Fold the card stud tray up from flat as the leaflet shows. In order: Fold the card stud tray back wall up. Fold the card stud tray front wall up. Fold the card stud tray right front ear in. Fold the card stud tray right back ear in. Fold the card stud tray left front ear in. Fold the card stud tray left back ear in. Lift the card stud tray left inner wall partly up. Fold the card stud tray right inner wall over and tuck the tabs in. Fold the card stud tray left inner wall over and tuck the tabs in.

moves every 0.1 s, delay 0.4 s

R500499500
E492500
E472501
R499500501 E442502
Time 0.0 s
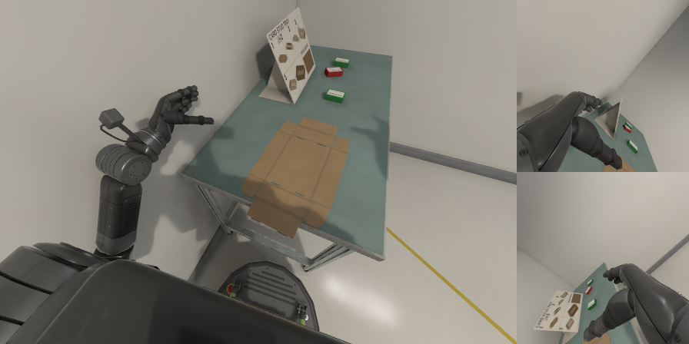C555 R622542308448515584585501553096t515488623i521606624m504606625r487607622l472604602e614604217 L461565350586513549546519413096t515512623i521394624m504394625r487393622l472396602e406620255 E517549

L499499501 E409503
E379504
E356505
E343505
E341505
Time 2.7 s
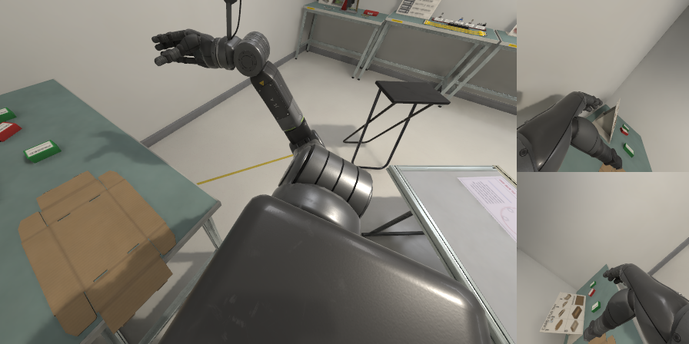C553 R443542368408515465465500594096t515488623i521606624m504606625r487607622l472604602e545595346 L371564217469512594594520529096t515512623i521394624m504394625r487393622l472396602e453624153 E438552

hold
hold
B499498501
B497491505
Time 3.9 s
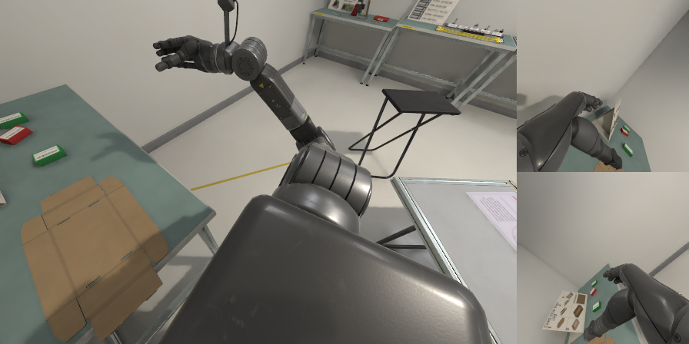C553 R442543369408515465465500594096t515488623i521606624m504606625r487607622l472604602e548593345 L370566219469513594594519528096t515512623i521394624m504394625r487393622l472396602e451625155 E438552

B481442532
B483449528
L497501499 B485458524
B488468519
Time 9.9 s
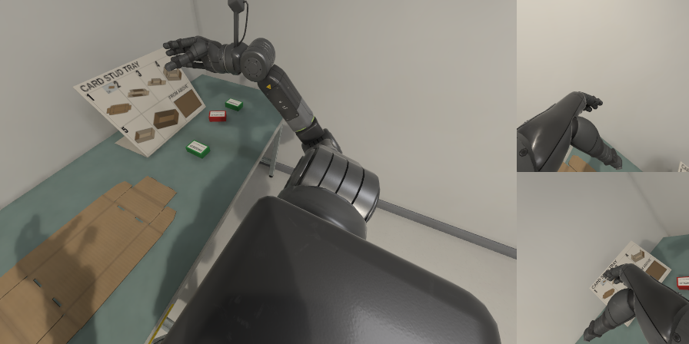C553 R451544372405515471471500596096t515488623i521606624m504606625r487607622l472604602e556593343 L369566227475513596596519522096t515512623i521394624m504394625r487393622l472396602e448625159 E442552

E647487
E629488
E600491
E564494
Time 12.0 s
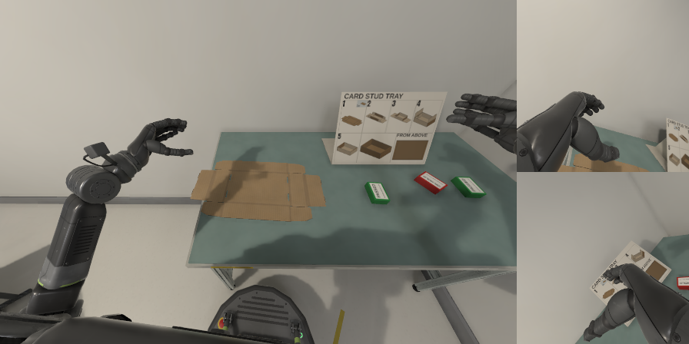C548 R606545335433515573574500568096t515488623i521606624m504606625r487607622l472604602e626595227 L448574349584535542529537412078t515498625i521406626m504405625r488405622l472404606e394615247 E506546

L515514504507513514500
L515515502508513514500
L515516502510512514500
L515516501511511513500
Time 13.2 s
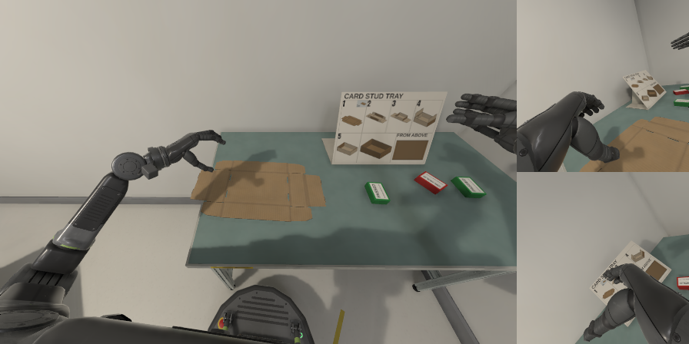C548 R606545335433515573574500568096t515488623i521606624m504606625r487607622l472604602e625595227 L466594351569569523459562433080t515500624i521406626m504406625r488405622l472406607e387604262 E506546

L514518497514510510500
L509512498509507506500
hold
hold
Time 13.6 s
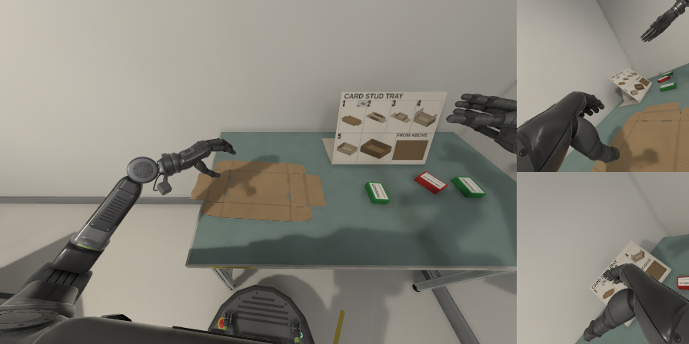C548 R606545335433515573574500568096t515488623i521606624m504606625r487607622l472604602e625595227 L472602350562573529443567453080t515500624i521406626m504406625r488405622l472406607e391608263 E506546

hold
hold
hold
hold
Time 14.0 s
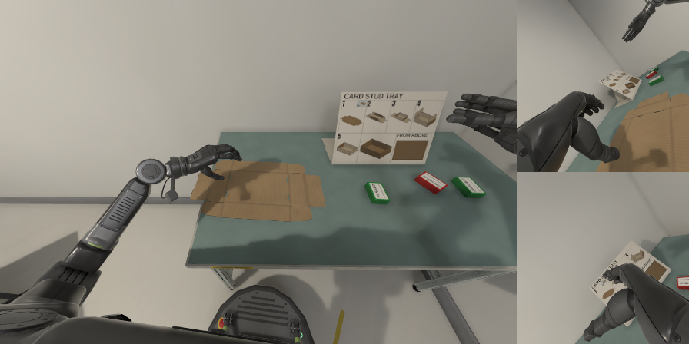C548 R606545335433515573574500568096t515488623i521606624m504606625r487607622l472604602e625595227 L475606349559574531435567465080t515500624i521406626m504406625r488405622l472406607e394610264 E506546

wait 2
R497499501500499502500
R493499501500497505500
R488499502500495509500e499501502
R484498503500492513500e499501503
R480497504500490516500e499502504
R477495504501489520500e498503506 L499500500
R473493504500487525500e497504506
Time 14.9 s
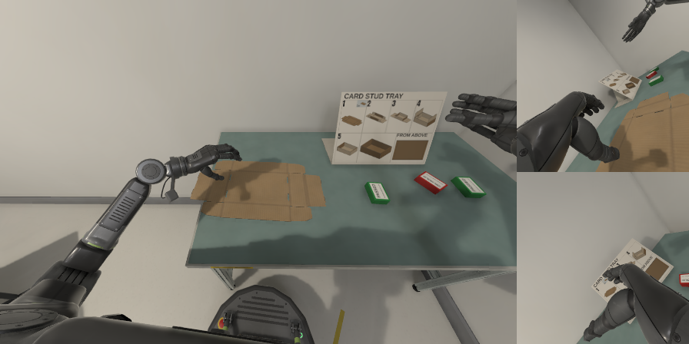C548 R605545335432513572573502569096t515488623i521606624m504606625r487607622l472604602e625595228 L475606349559574531435567465080t515500624i521406626m504406625r488405622l472406607e394610264 E506546

R472491503499485529500e497504508
R472489503497483533500e496504509
R474488503496483535500e496505510
R476486503494482539500e496505511
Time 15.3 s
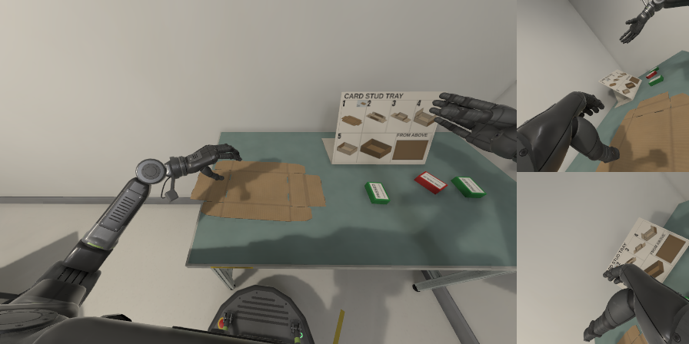C548 R598544336422497563561517577096t515488623i521606624m504606625r487607622l472604602e625596229 L475606349559574531435567465080t515500624i521406626m504406625r488405622l472406607e394610264 E506546

R480486504492481542500e496505511
R484486506490480545500e495505512
R488487509488480546500e494504513
R492490512485479548500e494505514
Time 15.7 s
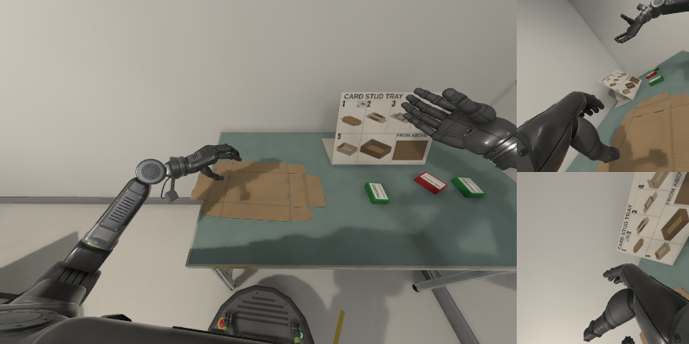C548 R586538336420458544526542587096t515488623i521606624m504606625r487607622l472604602e623597233 L475606349559574531435567465080t515500624i521406626m504406625r488405622l472406607e394610264 E506546

R495494516482479549500e494504514
R498500521479479551500e494504515
R498506526477479551500e493503516
R498515530474479550500e493503516
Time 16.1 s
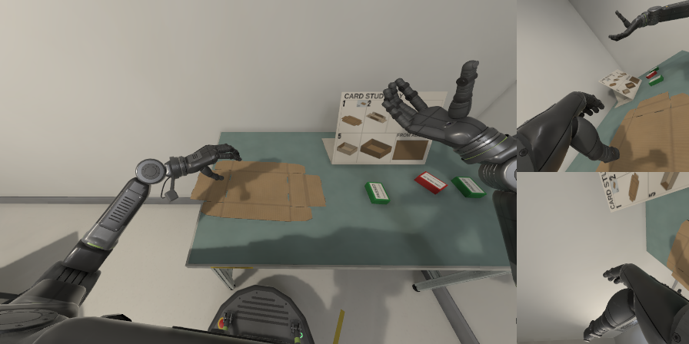C548 R581531339448422534471554579096t515488623i521606624m504606625r487607622l472604602e622599238 L475606349559574531435567465080t515500624i521406626m504406625r488405622l472406607e394610264 E506546

R495523533472479550500e493502516
R491530535470479549500
R485537535468480547500
R480543533466481544500
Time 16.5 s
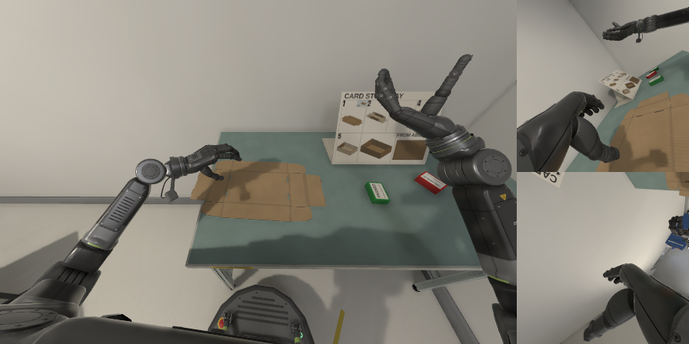C548 R582531348496414551419533549096t515488623i521606624m504606625r487607622l472604602e619601243 L475606349559574531435567465080t515500624i521406626m504406625r488405622l472406607e394610264 E506546

R474548529465482542500
R470549524465483540500
R465551519464484538500e494499514
R462551513464485534500
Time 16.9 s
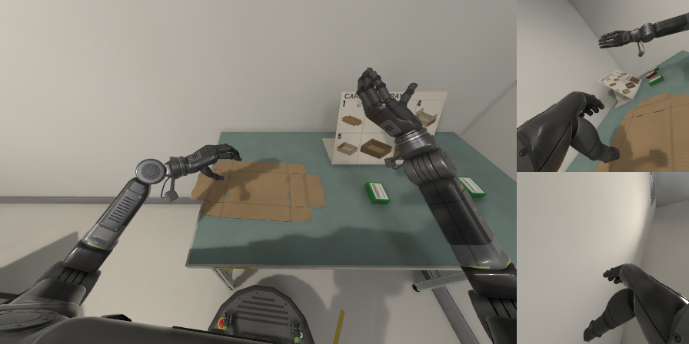C548 R579546364524451584403485519096t515488623i521606624m504606625r487607622l472604602e616602250 L475606349559574531435567465080t515500624i521406626m504406625r488405622l472406607e394610264 E506546

R459550506465486530500
R460546500467488527500
R460544496468490525500
R463538493470491522500
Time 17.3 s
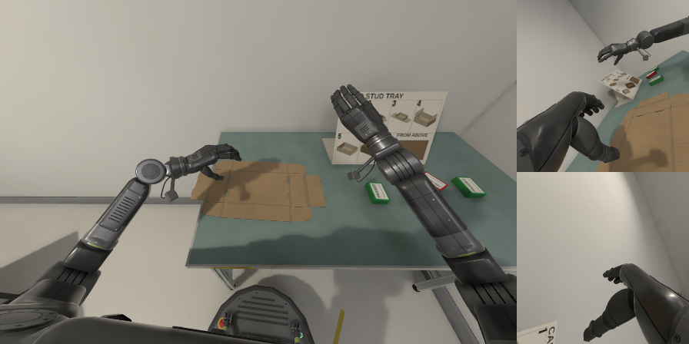C548 R566568374514508599419443516096t515488623i521606624m504606625r487607622l472604602e614601256 L475606349559574531435567465080t515500624i521406626m504406625r488405622l472406607e394610264 E506546

R465533490472491519500
R470528488475493515500
R474524487478494513500
R478519488482495510500
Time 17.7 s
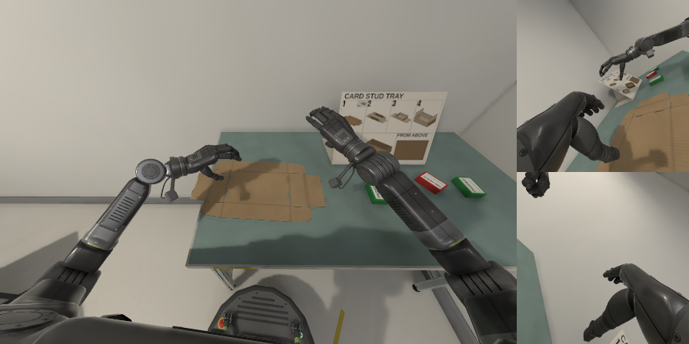C548 R551586374491547588437429532096t515488623i521606624m504606625r487607622l472604602e611600261 L475606349559574531435567465080t515500624i521406626m504406625r488405622l472406607e394610264 E506546

R483514490486496508500
R487510491489497506500
R492506494493498504500
R496502497
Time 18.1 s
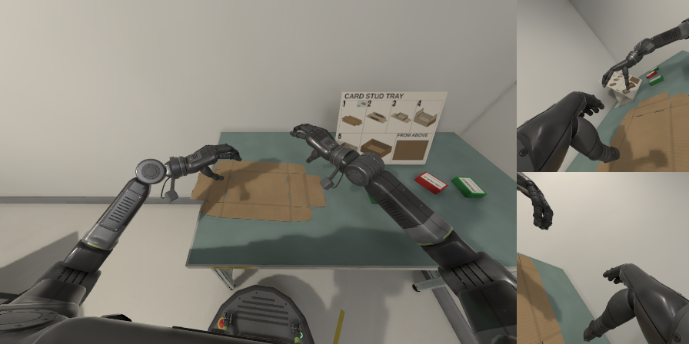C548 R537601368468571562450431553096t515488623i521606624m504606625r487607622l472604602e610599264 L475606349559574531435567465080t515500624i521406626m504406625r488405622l472406607e394610263 E506546

R499500498499500500500
hold
hold
hold
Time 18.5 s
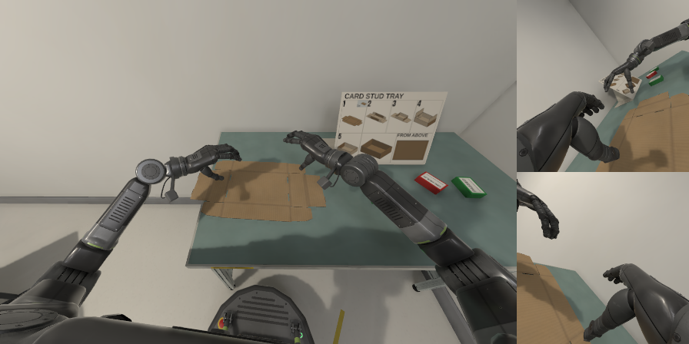C548 R532605365460576551453435560096t515488623i521606624m504606625r487607622l472604602e609599266 L475606349559574531435567465080t515500624i521406626m504406625r488405622l472406607e394610263 E506546

hold
hold
hold
R501498499
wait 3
Re498503499
Re490513497
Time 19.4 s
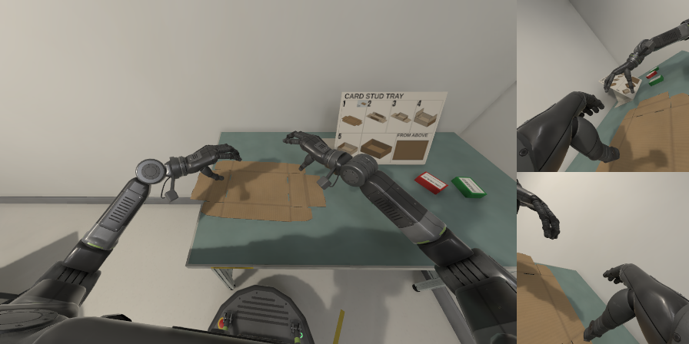C548 R532605365461577551453436560096t515488623i521606624m504606625r487607622l472604602e609599266 L475606349560574531435567465080t515500624i521406626m504406625r488405622l472406607e394610263 E506546

Re481523495
Re473529494
Re468530494
Re464530494
R500499499e461528495
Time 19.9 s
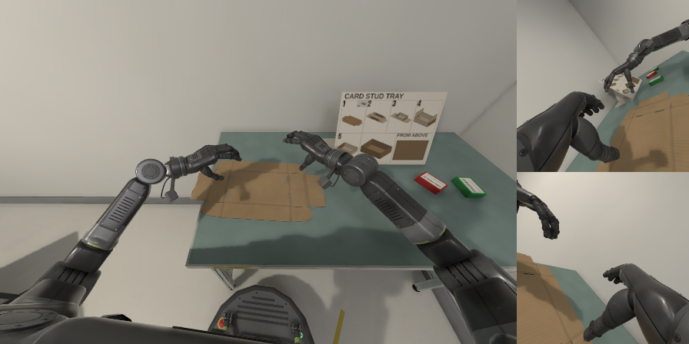C548 R532605365461577551453436560096t515488623i521606624m504606625r487607622l472604602e608601265 L475606349559574531435567465080t515500624i521406626m504406625r488405622l472406607e394610263 E506546

Re459525497
Re456522498
Re453519499
Re451515500
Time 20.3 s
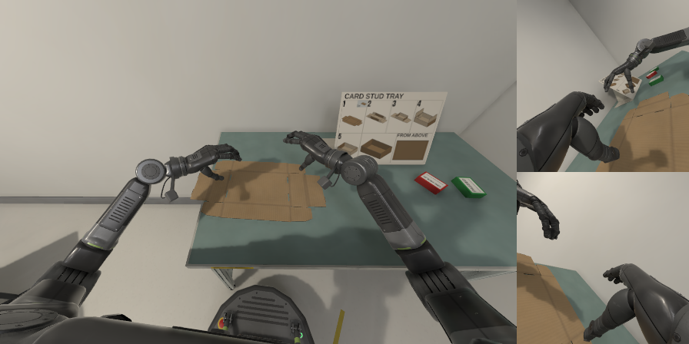C548 R532605365460577551453436560096t515488623i521606624m504606625r487607622l472604602e596612263 L475606349559574531435567465080t515500624i521406626m504406625r488405622l472406607e394610264 E506546

Re460509501
hold
hold
hold
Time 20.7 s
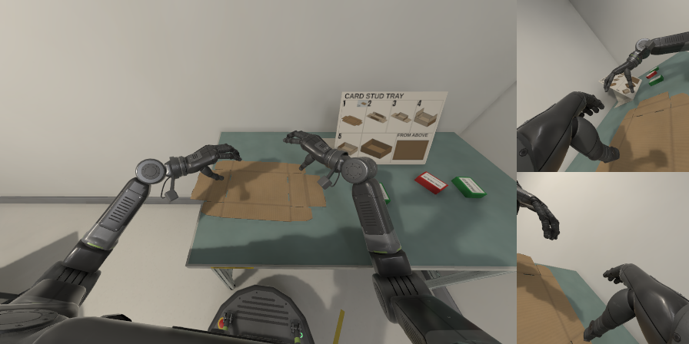C548 R532604365461577551453436560096t515488623i521606624m504606625r487607622l472604602e580621262 L475606349560574531435567465080t515500624i521406626m504406625r488405622l472406607e394610264 E506546

hold
Ri499500500m500490500r500497501
Ri497500500m500466493r500476499l501488505
Ri495500500m501446471r501442481l505457504
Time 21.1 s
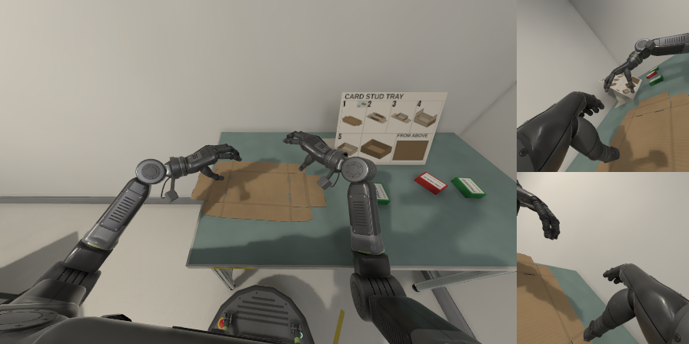C548 R532605365461577551453436560096t515488623i521606624m504606625r487607622l472604602e570624262 L475606349560574531435567465080t515500624i521406626m504406625r488405622l472406607e395610264 E506546

Ri495500500m502453457r502441455l507438480
Rm501475463r503465451l505452456
Rm501493482l502481460
Rm501498493l501499477
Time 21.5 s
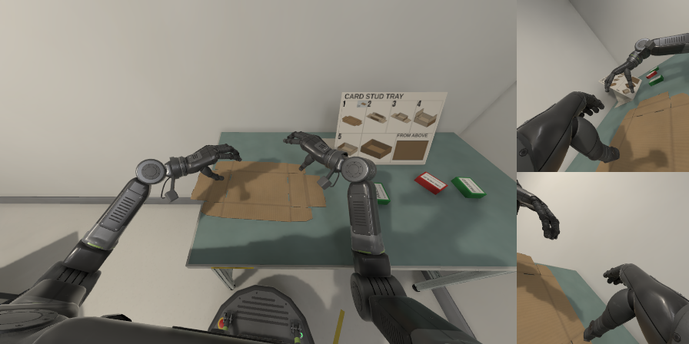C548 R532605365461577551453436560095t515488623i520606624m504591624r487598623l472601604e570624262 L475606349560574531435567465080t515500624i521406626m504406625r488405622l472406607e394610263 E506546

Rm500500495l501500495
Rm500500496r500501496l500501496
Rr500500498l500500498
Rr500500498
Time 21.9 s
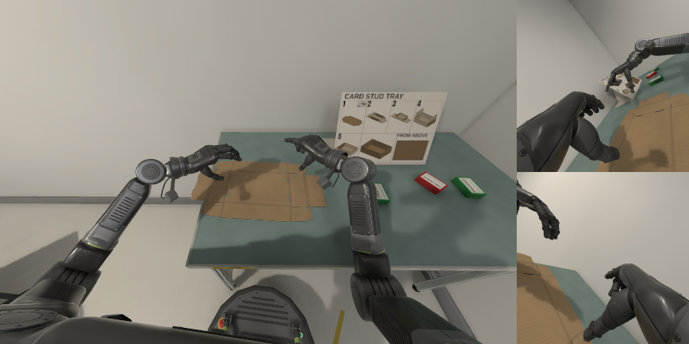C548 R532605365461577551453436560072t515488623i515605624m506544580r490540572l478538568e570624262 L475606349560574531435567465080t515500624i521406626m504406625r488405622l472406607e394610264 E506546

Rt500501500i500496501r500500499l500500499 L501499500500500501500
R499503504497499498500t500506502i500488502 L503503501499502505500
R497507510493499495500t500511501i500483497e512489516 L507509502497506510500
R496511515490499492500t500514500i500487494e519483523 L509513504496509514500
R496512516488499492500t500511497i500489487e521480525 L510515505495510516500
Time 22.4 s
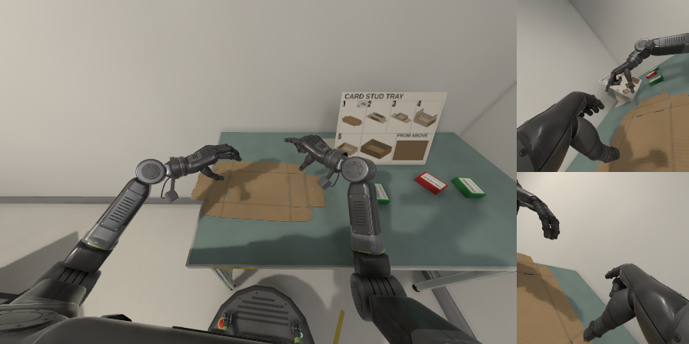C548 R532605365461577551453436560072t515488623i515605624m506544575r490540568l479538560e570624262 L475606349560574531435567465080t515500624i521406626m504406625r488405622l472406607e394610264 E506546

R496512516488499492500t500509493i501490486e516478526 L510515504495510516500
R495511515489499492500t500511486i500496492e513476526 L511515503495510515500
R495511516489499491500t501510486i501498496e506476526 L511515503495510515500
R495512516489499491500t499504491e498478526 L510515503495510516500
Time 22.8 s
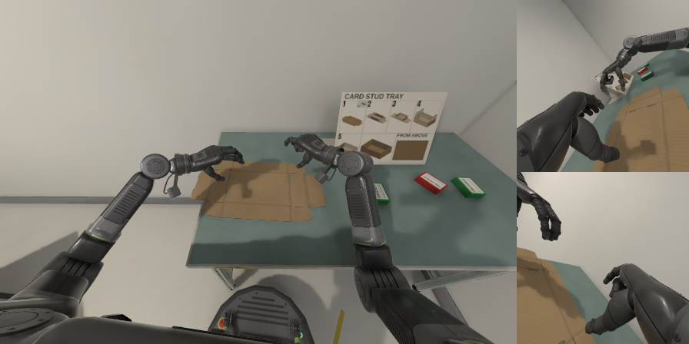C548 R531607367464581546450441563055t515497625i515589623m506544575r490540567l478539559e573620267 L476609350555580527428561467080t515500624i521406626m504406625r488405622l472406607e395608270 E506546

R494512516489498491500t499500499e495477527 L510516503495510516500
R494512515489498492500t499504500i500495498m500500498r500501498e497474526 L510517502495510515500
R495511515489499492500t500501500i499500500m500500499r500500499e494472526 L509519502495510515500
R495512515489499492500t501501498i500501500m500500501 L508520501494510514500
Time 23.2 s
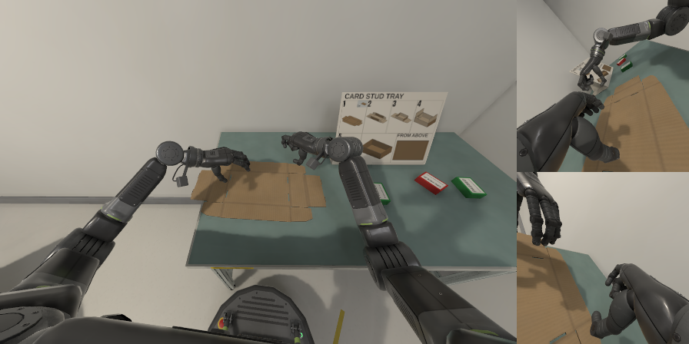C548 R529613374474592530442461571032t516514611i516579609m506544575r490540567l478539559e578611277 L480617351537592513411539476080t515500624i521406626m504406625r488405622l472406607e399603281 E506546

R494513515489499491500t501500498m500500501r500500501 L507523500493511514500
R494514516489499491500 L506526498491510513500
R494517515490499492500 L503524498493507510500
R494522514490499492500 L501518498
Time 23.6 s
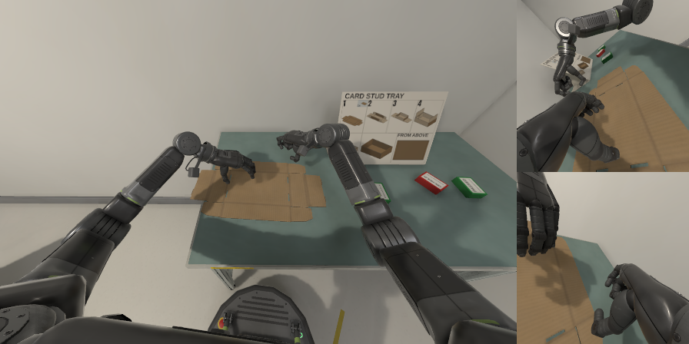C548 R527618380485598514437479575028t515517609i516575607m506544573r490540565l478539559e576601287 L482624352518598502403518487080t515500624i521406626m504406625r488405622l472406607e406600291 E506546

R495529508492499493500 L500513499500501501500
R497533502 L500510498
R500528498499500498500 L500509498
L500511498
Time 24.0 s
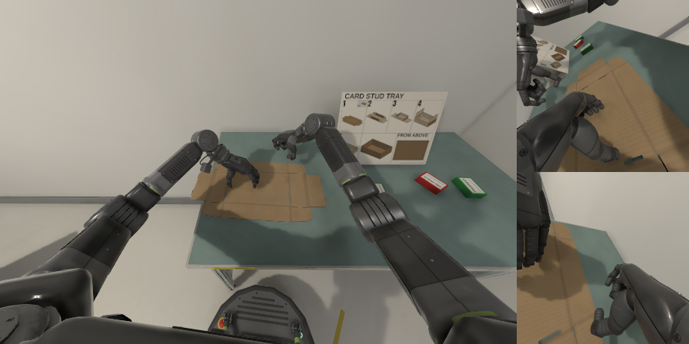C548 R525625385496600499435499576029t516517607i516577608m506544574r490540566l478539559e567590296 L484634351500599490400500499080t515500624i521406626m504406625r488405622l472406607e414598298 E506546

R501502500
Lm499498502
hold
hold
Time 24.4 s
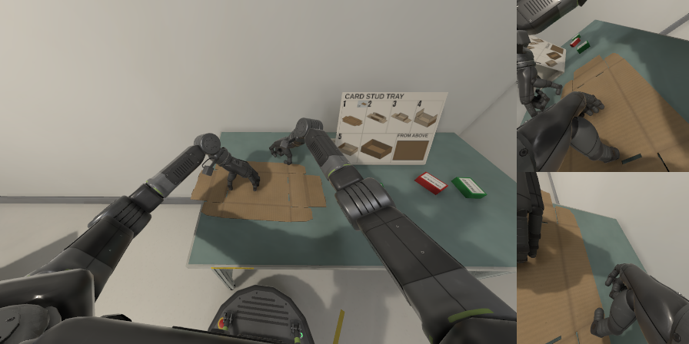C548 R524637387503600491434509575029t516517607i516577608m506544574r490540566l478539559e559584300 L484637352501600490400501500079t515500624i521406626m504406624r488405622l472406607e416599298 E506546

Lm499497503
Lm499496503
Lt499498500
L499511498
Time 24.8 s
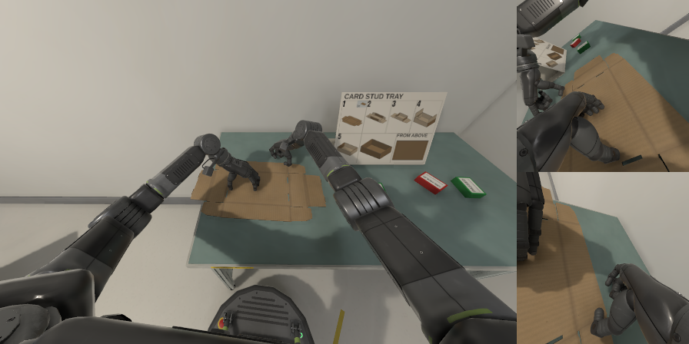C548 R524638388503600491434509575029t516517607i516577608m506544574r490540566l478539559e558584301 L484638352501600491400501500080t515502624i521406626m504407624r488405622l472406607e415599298 E506546

R501499501 Lm498495502
hold
hold
R501500500 Lm498494503
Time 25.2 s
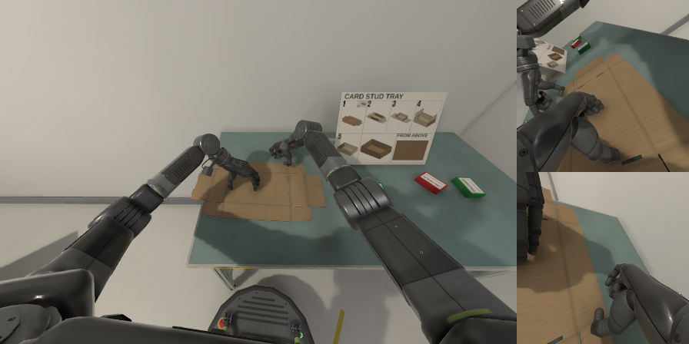C548 R524638388503600491434509575029t516517607i516577608m506544574r490540566l478539559e559584301 L484637352502600491400502500080t516501624i521406626m505407625r488405622l472406607e415599298 E506546

Lt499498501
R501506499 L499511498m498493503
R501513498e502501500 L498511498m498493502
R501515497e504503499 Lt499498500m498492501
R502509497e507504498 Lt500499500m499497500
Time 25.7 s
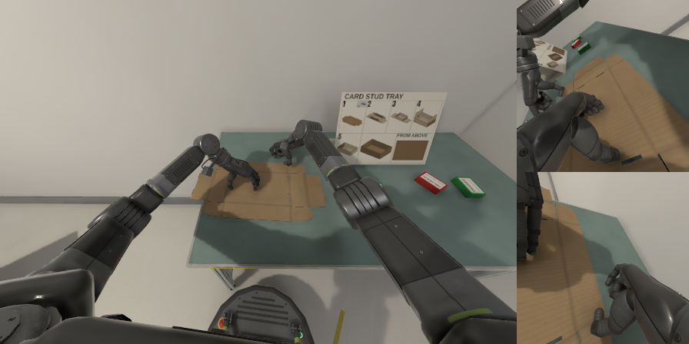C548 R524638388503600491434509575029t516517607i516577608m506544574r490540566l478539559e558584301 L484637352502600491400502500080t515501624i521406626m504407625r488405622l472406607e415599298 E506546

R500504493 Lt500496500i500502500m500501500
R500502489 L499511498t500491501i500505501m500502500
R500502490 Lt500493500i500504500
R500502493 Lt500495501i500501500m499501501
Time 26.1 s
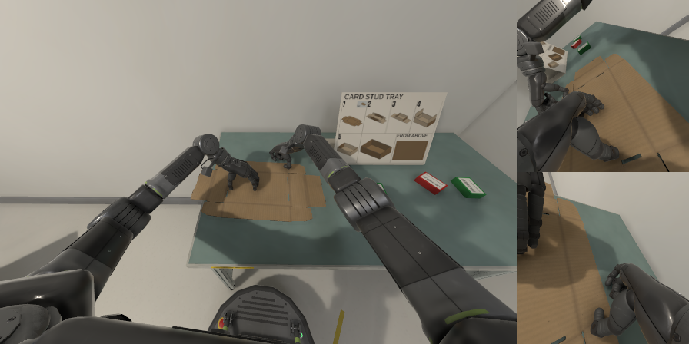C548 R524642387503600491434509575029t516517607i516577608m506544574r490540566l478539559e559585301 L484637352502600491400502500078t515499625i521406626m504406626r488405622l472406607e415599298 E506546

Ri500496500 Lt500496500
Ri501494500 Lt500497500i500498499m499500501
Lt500498500i500498500
R498502497i501493500 Li500498500
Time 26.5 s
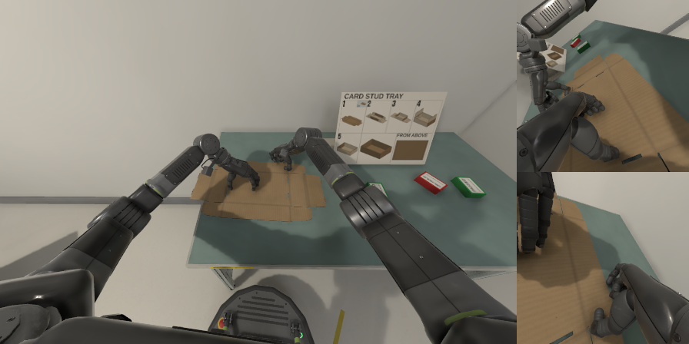C548 R524642385503600492435508575031t516517607i515581608m506544574r490540566l478539559e563589298 L484638352501600491400501500076t515500625i521410626m505406624r488405622l472406607e415599298 E506546

R498500499i501492499 Lt500499500
R499497500i501492499
R499495500i501492499 L498510497i500499500
R500494501i501492499
R500495505i501493498
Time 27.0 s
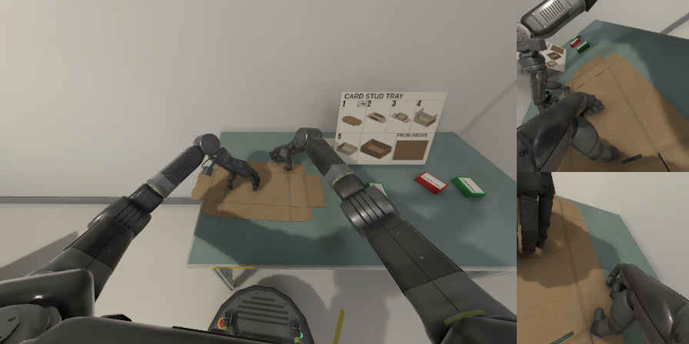C548 R524642385503600492435508576031t516517607i515581608m506544574r490540566l478539559e563589298 L484638352501600491400501500078t515500624i521407626m505407624r488405622l472406607e415599298 E506546

R500497509
R500501509
R500504506i500504501
R501505501i499505501
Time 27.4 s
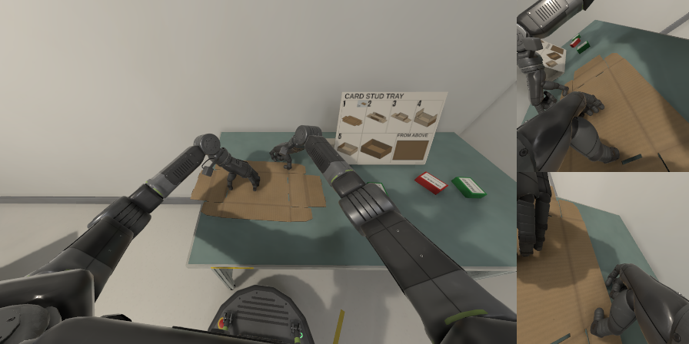C548 R524641386503600491435509575029t516517607i516577608m506544574r490540566l478539559e562587299 L484638352501600491400501500079t515500624i521406626m505406624r488405622l472406607e415599297 E506546

R500504497e506503499
R501503493e514510496
R500501491i500501500
R500501491
